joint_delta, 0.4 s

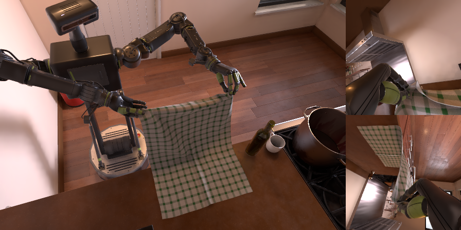R joints 139 6 -120 113 6 -21 -23, 440 194 1274, 63 72 28, -10 44 -89, 0, tips 14 38 125, 22 50 126, 3 47 126, -13 47 122, -27 48 109. L joints 61 118 -58 114 19 -16 104, 436 572 1277, 81 5 -58, -52 -41 -75, 0, tips 15 -36 125, 22 -51 126, 3 -52 126, -12 -47 122, -27 -90 109. Torso joints 470. Camera 929 140 1946, -55 20 -81, 30 95 3

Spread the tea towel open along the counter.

R452490501405512508514500t501510498i499496499m501496498r500500500l500500500 L496356552443463386459499t501484495i499509496m501505498r500499500l500500500
